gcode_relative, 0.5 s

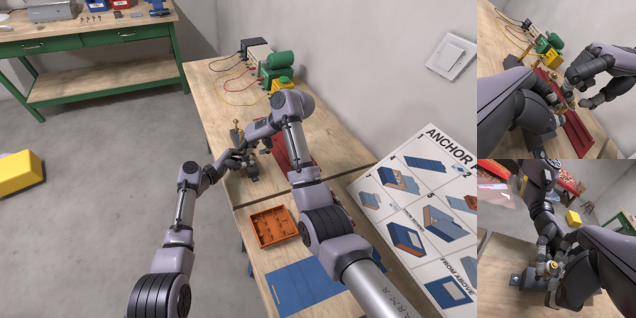R 665 -198 899, 0 1 -100, 33 94 1, 15, tips 15 25 109, 23 67 109, 5 43 74, -11 40 66, -27 38 59. L 659 -186 871, -24 -96 -16, -97 24 0, 3, tips 15 -39 124, 21 -56 125, 5 -58 126, -12 -43 55, -28 -40 51. Base. Head -16 52. Camera 233 -20 1455, 60 -17 -78, -27 -96 0

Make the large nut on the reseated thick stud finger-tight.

T1 G91 G1 X-3.6 Y-8.8 Z-2.9 A0.0 B0.0 C-0.8 S14.6
T1 M100 (index) 0.1 -0.9 0.0
T2 G91 G1 X0.0 Y0.0 Z0.0 A0.0 B0.0 C0.0 S0.0
